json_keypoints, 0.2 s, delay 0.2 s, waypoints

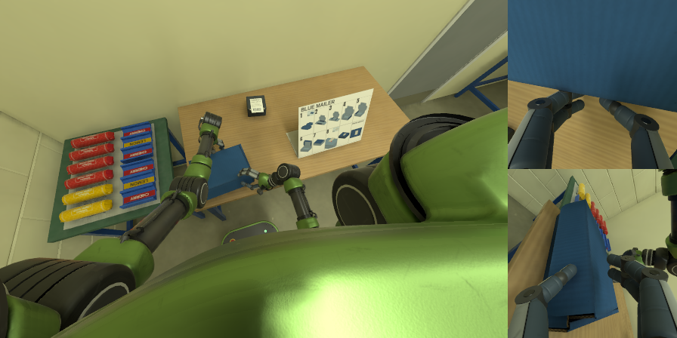R 383 -52 124, 50 82 -27, 47 0 88, 44, tips 0 -32 146, 12 29 147, -12 30 147. L 614 34 61, 2 -21 -98, -8 97 -21, 20, tips 0 19 145, 12 -18 146, -12 -18 147. Base. Camera 90 -18 892, 39 -12 -91, -30 -95 0
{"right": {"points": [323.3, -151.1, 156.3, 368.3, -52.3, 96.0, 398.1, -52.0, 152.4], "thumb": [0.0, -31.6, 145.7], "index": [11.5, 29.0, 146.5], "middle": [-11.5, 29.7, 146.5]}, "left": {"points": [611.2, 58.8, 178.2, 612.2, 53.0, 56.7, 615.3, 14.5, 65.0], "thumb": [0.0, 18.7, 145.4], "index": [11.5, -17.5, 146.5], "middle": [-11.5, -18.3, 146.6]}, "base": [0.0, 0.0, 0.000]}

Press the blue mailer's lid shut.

{"right": {"points": [325.6, -151.0, 158.7, 377.0, -51.8, 108.6, 397.2, -51.9, 152.6], "thumb": [0.0, -27.2, 145.2], "index": [11.5, 29.7, 146.7], "middle": [-11.5, 29.7, 146.7]}, "left": {"points": [608.8, 58.0, 177.3, 610.3, 52.9, 55.8, 612.9, 14.5, 63.8], "thumb": [0.0, 18.8, 145.3], "index": [11.5, -18.1, 146.6], "middle": [-11.5, -17.5, 146.5]}, "base": [0.2, -0.1, 0.000]}
